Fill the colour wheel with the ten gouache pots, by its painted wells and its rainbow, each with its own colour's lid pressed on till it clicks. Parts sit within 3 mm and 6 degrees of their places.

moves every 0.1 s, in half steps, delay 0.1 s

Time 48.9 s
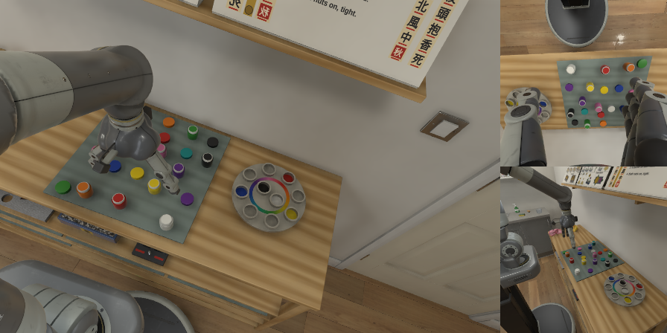C555 R463658345500600500408501539152t500408676i530590678m500590678r470590678e448540260

R494500501 B500500497
R496500502 B500500498
R496498500500498500500
R496498500 B500500499
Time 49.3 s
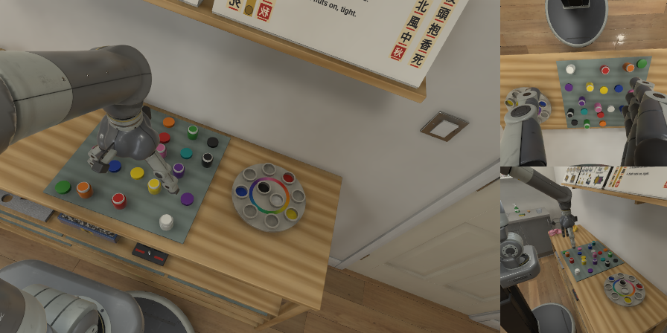C555 R462658345500600500408501539152t500408676i530590678m500590678r470590678e448540260

R496500500
hold
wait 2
Ri500502499r500502499
Ri500511495r500511495
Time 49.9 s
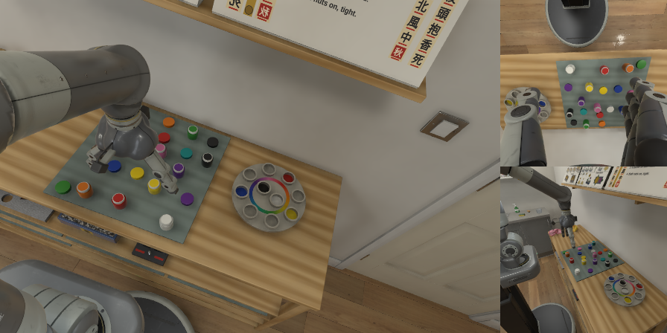C555 R462658345501600500408501538152t500408676i530590678m500590678r470590678e448540260

Ri500517491r500517491
Ri500523487r500523487
Ri500521487r500521487
Ri500518487r500518487
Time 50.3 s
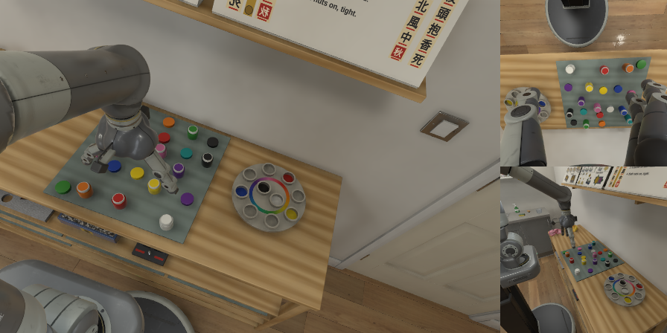C555 R462658345500600500408501538152t500407676i530610668m500590678r470610668e448540260

Ri500511491r500511491
hold
Ri500505496r500505496
R500504504t500509500i500503497m500492500r500503497
R497510510500498500500t500512500m500488500
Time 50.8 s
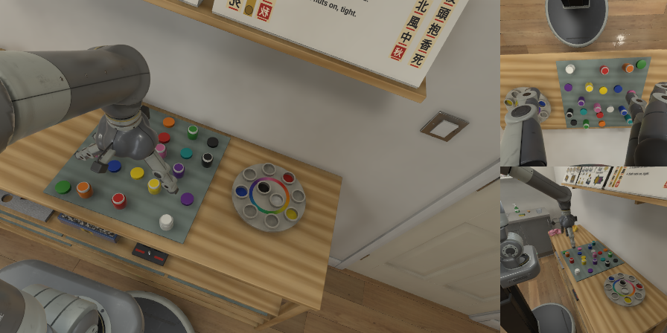C555 R462658345500600500408501538152t500407676i530622659m500590678r470622659e448540260

R492518519500494500500t500511500m500489500
R488530531500490500500t500509499m500490499
R485542544500488500500t500508499m500489499
R481552556500486500500t500507500m500489500
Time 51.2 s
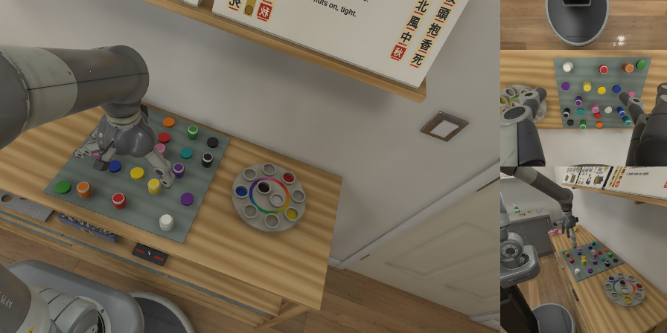C555 R460662349501600499406501534133t500420676i530624657m500576678r470624657e449541266

R476558562502484500500t500507500m500488500
R476560562502484500500t500507500m500488500
R477560560502484500500t500507500m500488500
R479558560502482500500t500508499m500488500
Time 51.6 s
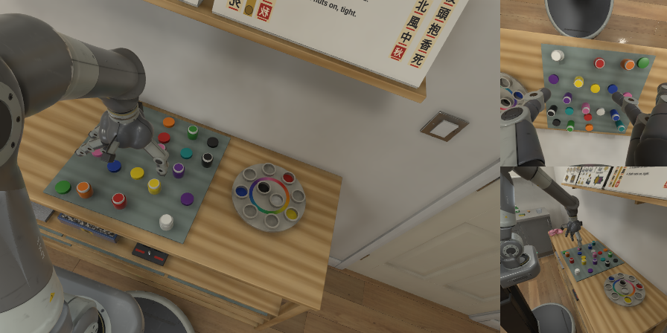C555 R455674362501600499403501523110t500429676i530624657m500562678r470624657e453544285

R479560560502482500500t500508499m500488500
R477564558504484500500t500509500m500488500
R482570552504484500500t500509500m500488500
R485574542502482500500t500510500m500495500
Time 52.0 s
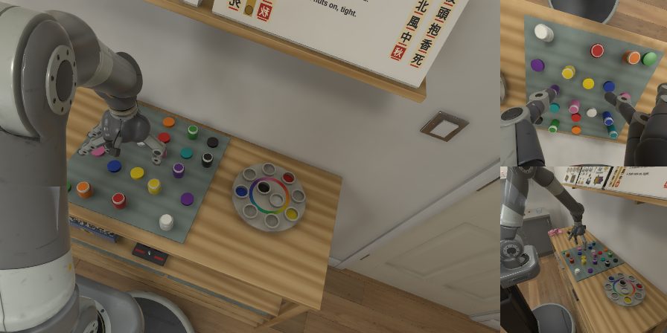C555 R450688375501600499401501511087t500437676i530624657m500547678r470624657e455552304

R490572529502484500500t500510500m500495500
R494564515504488500500t500510500m500497500
R497550506504490500500t500512500
R498532502502494500500t500511500
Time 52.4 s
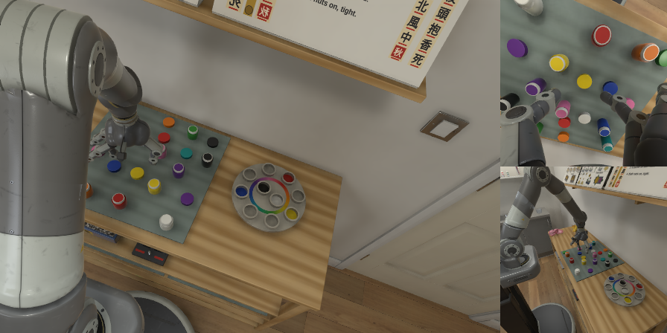C555 R448704382501600499400501499069t500448676i530624657m500540678r470624657e456561318

R500518500t500505499i500498502m500490498r500498502
R500506498500498500500t500502500i500501500m500499500r500501500
R500500498t500505499i500499501m500493499r500499501
Rt500503500i500501499m500504501r500501499
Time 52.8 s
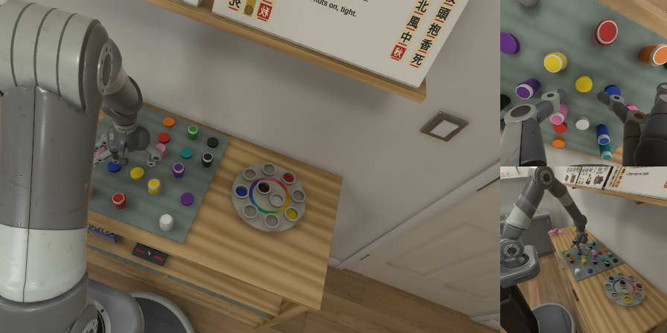C555 R447709382501600500400501496055t500456676i530624657m500534677r470624657e456563321

hold
R500502500i500503497r500503497
R500508500
R500520502502500502500
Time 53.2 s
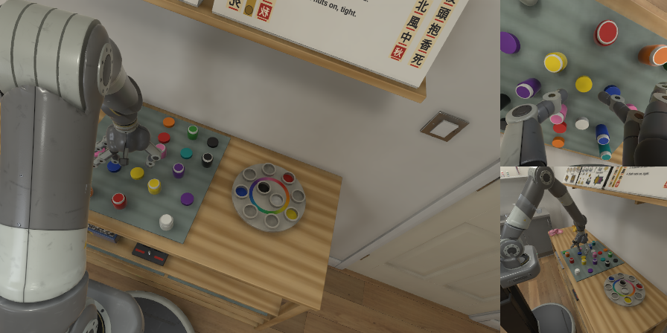C555 R447709382501600500400501496055t500459675i530622659m500537678r470622659e456563321

R498530502502500504500m500501500
R498536500500500504500
R498536502500500504500
R498532502
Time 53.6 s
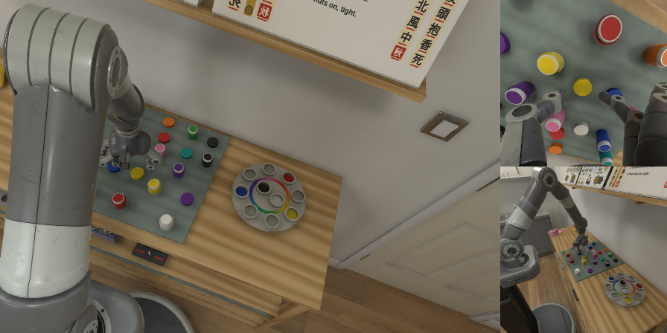C555 R447715383499600500400499496056t500459675i530622659m500538678r470622659e458566325

R500522502502500502500
R500512500
hold
hold
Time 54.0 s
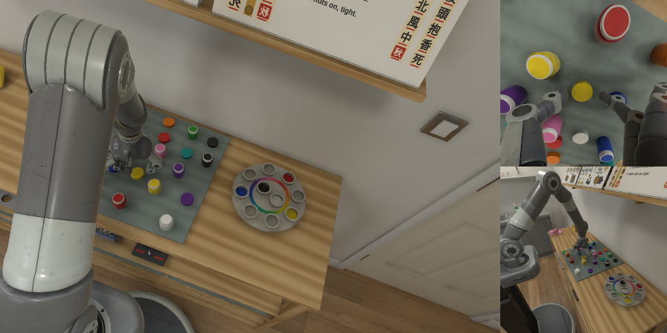C555 R447720383497600500400497496056t500459675i530622659m500538678r470622659e459570328

hold
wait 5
R500504500
R500508498
R500510498
